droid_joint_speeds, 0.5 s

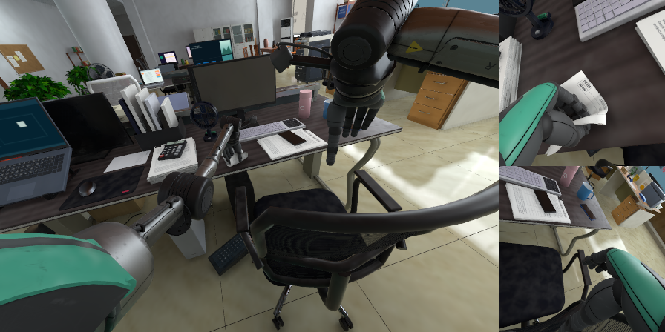R joints 110 12 -74 94 -119 100 -105, 529 70 1023, 0 0 -100, 100 0 0, 96, tips 15 -12 123, 21 106 124, 4 106 125, -13 107 122, -28 104 102. L joints 72 21 0 39 -4 -78 48, 694 468 770, -1 -22 -97, -45 -87 20, 0, tips 16 -43 123, 21 -57 125, 4 -56 124, -13 -53 122, -29 -55 110. Torso joints 166. Camera 180 48 1221, 65 47 -60, 50 -86 -12

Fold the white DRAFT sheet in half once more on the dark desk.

[0.00, 0.00, 0.00, 0.00, 0.00, 0.00, 0.00, 0.00, 0.000, 0.000, 0.000, 0.000, 0.000, 0.000, 0.000, 0.000, 0.000, 0.000, 0.000, 0.000, 0.000, 0.000, 0.000, -0.23, 0.01, -0.09, 0.39, -0.18, 0.05, 0.17, 0.27, 0.000, 0.062, 0.003, 0.000, -0.053, 0.000, 0.000, -0.051, 0.001, 0.002, -0.055, -0.004, 0.003, -0.057, -0.006, 0.000]
